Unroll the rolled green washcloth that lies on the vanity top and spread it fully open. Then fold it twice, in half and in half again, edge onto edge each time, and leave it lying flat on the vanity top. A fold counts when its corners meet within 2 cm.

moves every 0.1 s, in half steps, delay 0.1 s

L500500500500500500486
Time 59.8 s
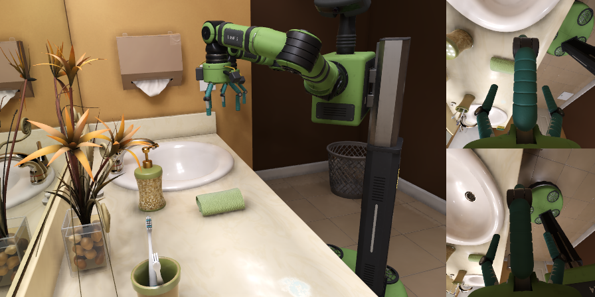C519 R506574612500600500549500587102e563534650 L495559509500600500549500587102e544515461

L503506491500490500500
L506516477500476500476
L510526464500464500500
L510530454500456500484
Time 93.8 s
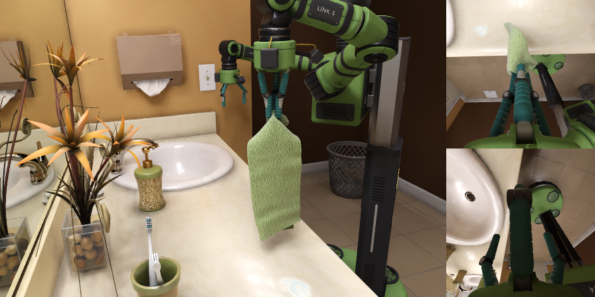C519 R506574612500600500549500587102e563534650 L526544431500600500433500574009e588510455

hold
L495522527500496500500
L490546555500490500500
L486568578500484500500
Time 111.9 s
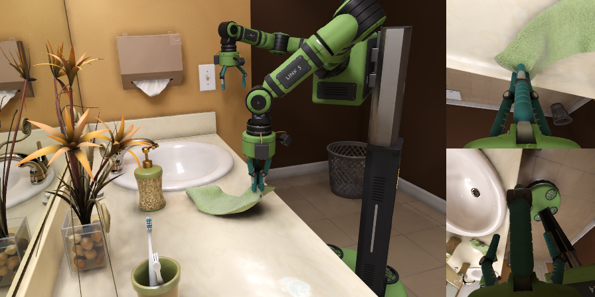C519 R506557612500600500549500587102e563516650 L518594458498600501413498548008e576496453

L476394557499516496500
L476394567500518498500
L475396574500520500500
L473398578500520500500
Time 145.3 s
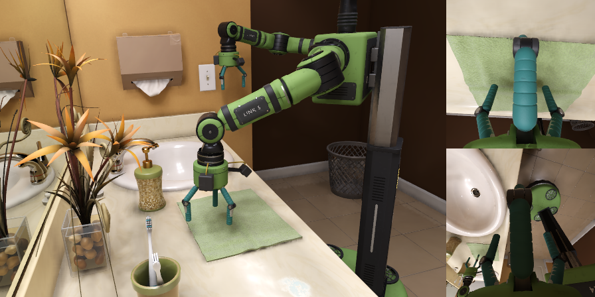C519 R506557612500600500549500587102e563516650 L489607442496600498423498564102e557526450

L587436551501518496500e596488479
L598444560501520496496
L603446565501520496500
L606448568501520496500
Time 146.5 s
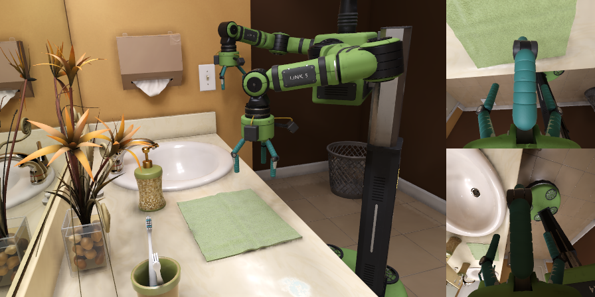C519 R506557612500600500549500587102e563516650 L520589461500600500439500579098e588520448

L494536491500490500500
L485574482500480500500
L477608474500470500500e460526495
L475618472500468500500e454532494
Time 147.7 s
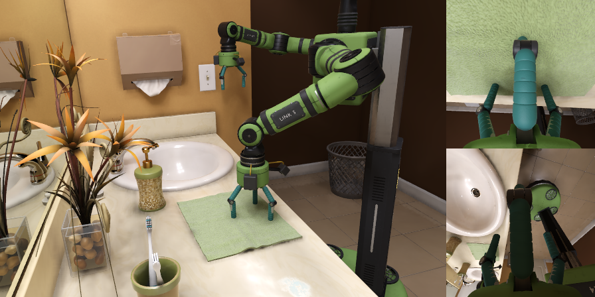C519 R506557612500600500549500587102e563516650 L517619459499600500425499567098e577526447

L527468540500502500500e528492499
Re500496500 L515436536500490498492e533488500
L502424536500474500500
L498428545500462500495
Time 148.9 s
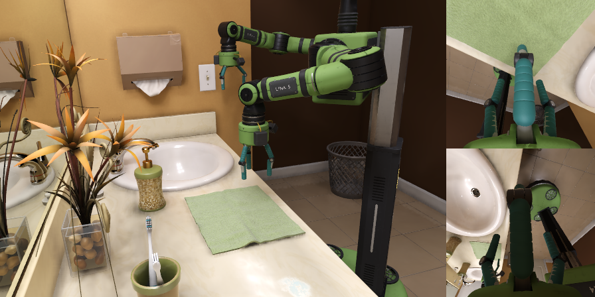C519 R506557612500600500549500587102e563516650 L519597483500600500402500519074e577525447

hold
hold
hold
hold
L504514513500486502489
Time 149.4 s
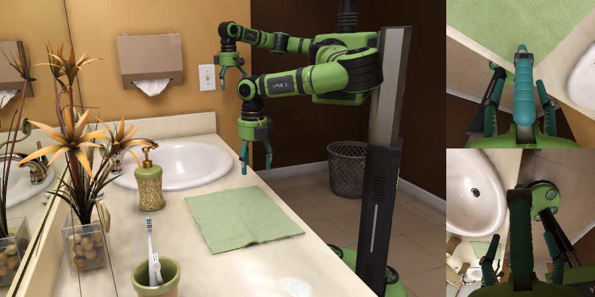C519 R506557612500600500549500587102e563516650 L519596484500600500401500516074e576525447

L511530525501470504478
L515544536501456504500
L517548540499450506484
L515548540499450506500
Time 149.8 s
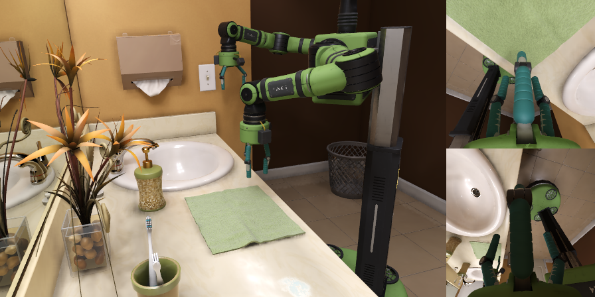C519 R506557612500600500549500587102e563516650 L520601488498600500400498497043e575526447

L515548538499450506493e476514502
L512550532501458504500e474516503
L511554526501466504500
L507556517
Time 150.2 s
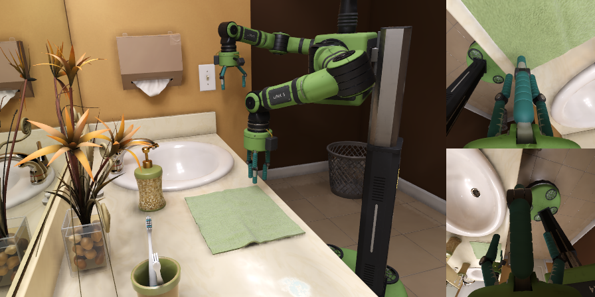C519 R506557612500600500549500587102e563516650 L522609494496600498404495474037e570528448

L506556509500490502493
L503542504500494500500
L500524502500496500492
L500510500500496500500
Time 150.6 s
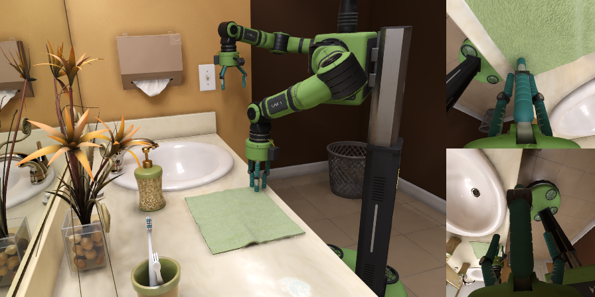C519 R506557612500600500549500587102e563516650 L523616495495600498405495469023e566528448

L500504500500496500490
L500506498500496500500
L500506498502496500494
L500506498502496500500
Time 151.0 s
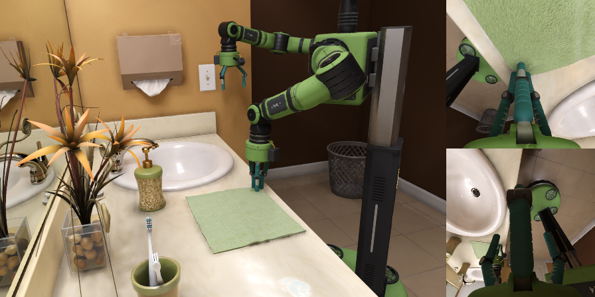C519 R506557612500600500549500587102e563516650 L523616495494600498406494467009e566528448

L502506498500496500495
L502506498500496498495
L502506500500494498500
hold
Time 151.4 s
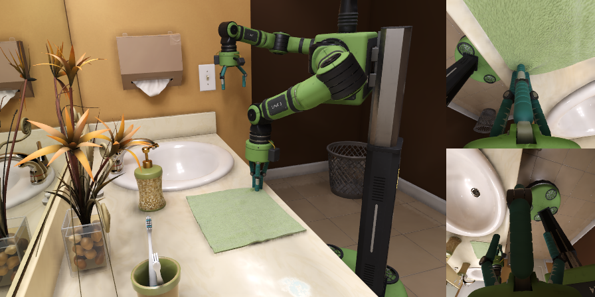C519 R506557612500600500549500587102e563516650 L523616495494600498407494464007e566529448

hold
L502506498500496500500
hold
hold
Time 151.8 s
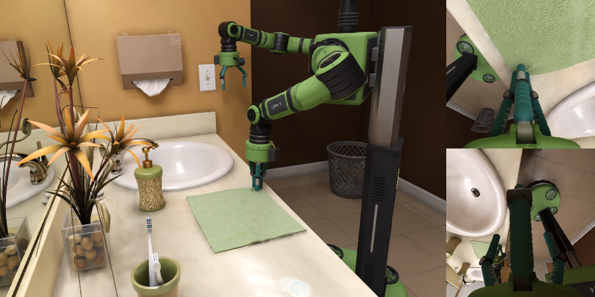C519 R506557612500600500549500587102e563516650 L523616495494600498408494462007e566529448

hold
hold
L482472491503508493500
L461440485502514489500e500500500
L433414476504516489500e494500501
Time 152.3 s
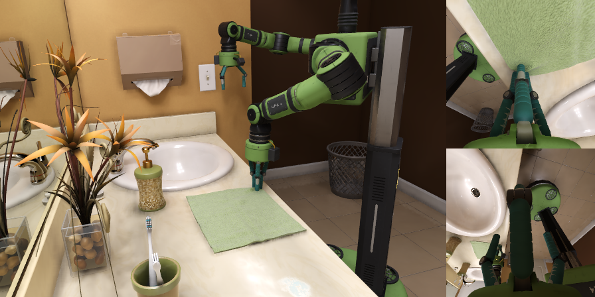C519 R506557612500600500549500587102e563516650 L521614494496600499407496464007e567528448

L416408473503512491500e478504504
L403422467
L392440463
L381466458
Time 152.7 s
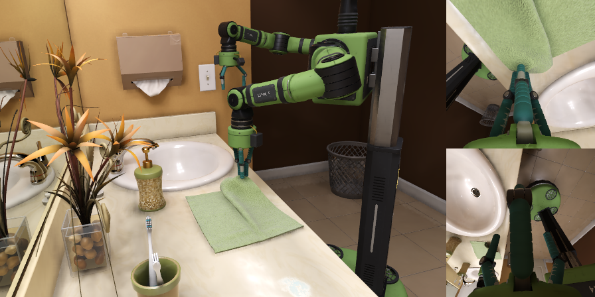C519 R506557612500600500549500587102e563516650 L507601489500600500405500469007e562529449

L376490457
L376516457
L387534459
L419534470
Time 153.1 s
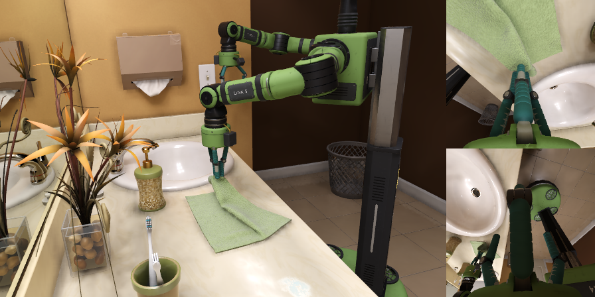C519 R506557612500600500549500587102e563516650 L491601483500600500405500469007e553528451

hold
L482510493
hold
hold
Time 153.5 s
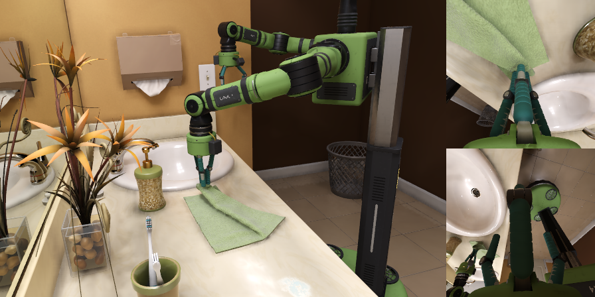C519 R506557612500600500549500587102e563516650 L483604480500600500405500469007e545528455

hold
hold
L481518495
L466536492
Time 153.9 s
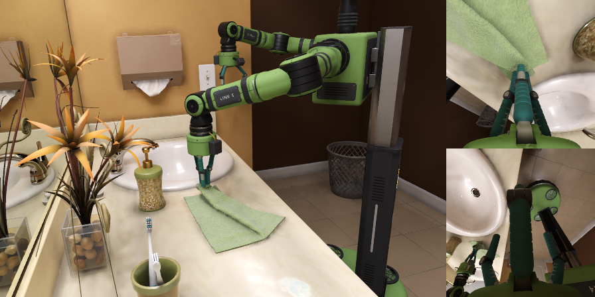C519 R506557612500600500549500587102e563516650 L483605480500600500405500469007e545528455

L458554491
L460558491500500500510
L473544495
L485522497500500500522
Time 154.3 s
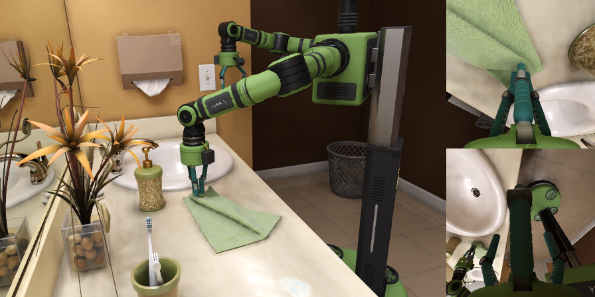C519 R506557612500600500549500587102e563516650 L476613479500600500405500469017e537528459

L496504499
L502490498500500500517
L508460497500502500500
L515430491500506502508
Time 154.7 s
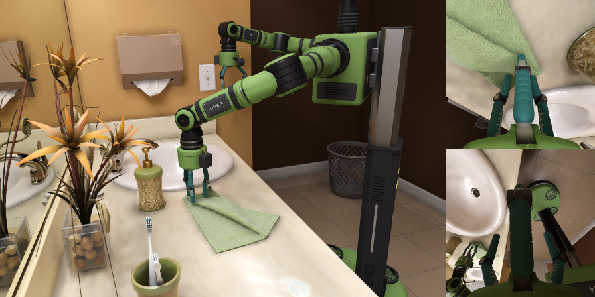C519 R506557612500600500549500587102e563516650 L476612479500600500405500469044e537528459

L528426485500518502500
L542442476500532500507
L556466470500544500500e566506470
L563480464500550498506e572508469
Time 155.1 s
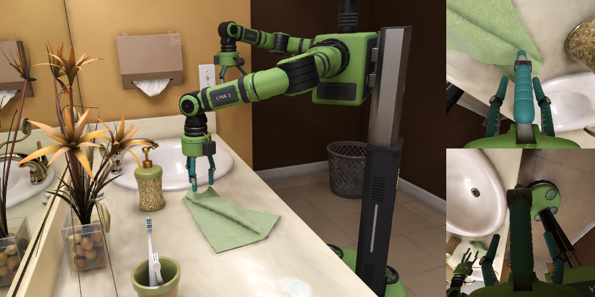C519 R506557612500600500549500587102e563516650 L481602476499600500402499482057e546527454

L566488462500552498500e578510470
L568490461500552498506e575508474
L570488461500552500500
L570488461500550500507
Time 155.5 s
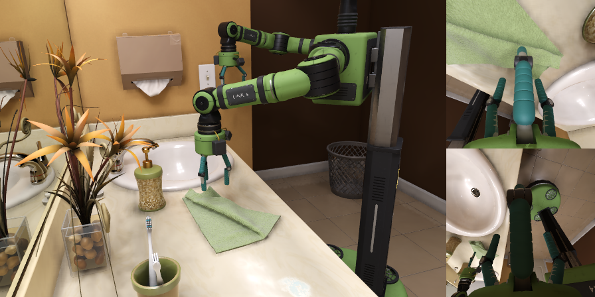C519 R506557612500600500549500587102e563516650 L492600470500600500400500510068e557529450

L570488461500550500500
L570490461500550498506
L568488461500552500500e577500490
L568488461500552500506e576498492
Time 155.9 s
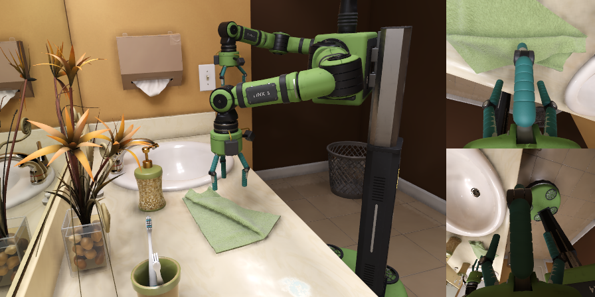C519 R506557612500600500549500587102e563516650 L503598464500600500407500536080e569528448

L568488461500552500500e579500496
L570488461500550498507e575498499
L570488461500550498500
L567490464500548500500
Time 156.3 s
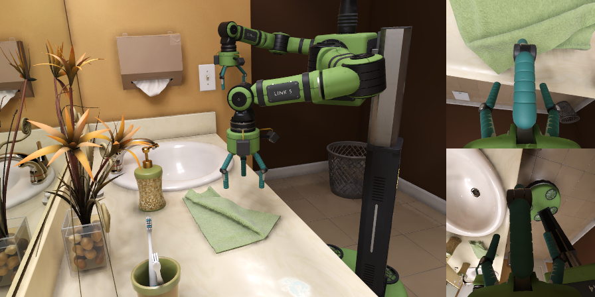C519 R506557612500600500549500587102e563516650 L512597459500600500418500557092e579528447

L550492473500536500500
hold
hold
hold
